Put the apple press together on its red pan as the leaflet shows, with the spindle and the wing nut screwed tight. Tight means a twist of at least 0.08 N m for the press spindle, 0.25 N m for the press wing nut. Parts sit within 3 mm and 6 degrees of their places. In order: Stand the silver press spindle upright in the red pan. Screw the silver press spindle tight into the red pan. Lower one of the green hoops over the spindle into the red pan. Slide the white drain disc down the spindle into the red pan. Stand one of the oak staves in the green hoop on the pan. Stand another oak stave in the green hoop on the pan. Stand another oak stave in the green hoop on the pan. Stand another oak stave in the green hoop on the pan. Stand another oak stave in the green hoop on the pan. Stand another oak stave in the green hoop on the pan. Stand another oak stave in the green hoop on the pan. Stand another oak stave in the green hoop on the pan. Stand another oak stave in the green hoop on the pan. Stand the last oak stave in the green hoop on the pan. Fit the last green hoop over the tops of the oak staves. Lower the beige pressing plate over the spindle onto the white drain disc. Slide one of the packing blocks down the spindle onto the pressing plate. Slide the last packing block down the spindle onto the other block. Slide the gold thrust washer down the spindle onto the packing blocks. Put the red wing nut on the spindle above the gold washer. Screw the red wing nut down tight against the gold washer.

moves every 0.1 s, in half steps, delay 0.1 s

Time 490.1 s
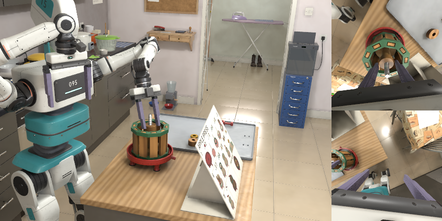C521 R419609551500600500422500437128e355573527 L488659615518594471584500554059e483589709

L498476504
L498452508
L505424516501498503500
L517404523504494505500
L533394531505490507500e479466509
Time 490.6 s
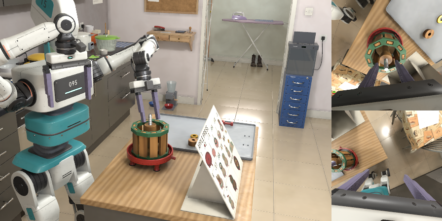C521 R419609551500600500422500437128e355573527 L488649616518594471584501554059e481587711

L545394538507486508506
L561408551508480511500
L576430561509476512500
L589468571511474513500
L594508575513472514500
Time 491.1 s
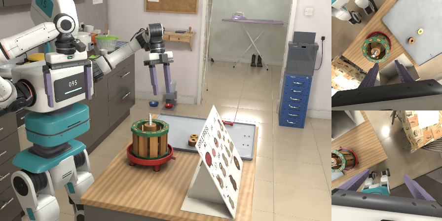C521 R419609551500600500422500437128e355573527 L502623629513597479575504566059e477580713

L590546573514472512500
L584572568513474509500e512524502
L572592557511478508500
L558604545511482506500
L548616537509486505500
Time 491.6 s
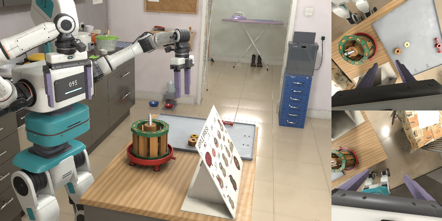C521 R419609551500600500422500437128e355573527 L524636647504600491556505582065e480587713

L540620531505488503500
L534620525504488500500
L531620523504490500500e514542499
L525614520504492502500e513536493
L521604516504494502500
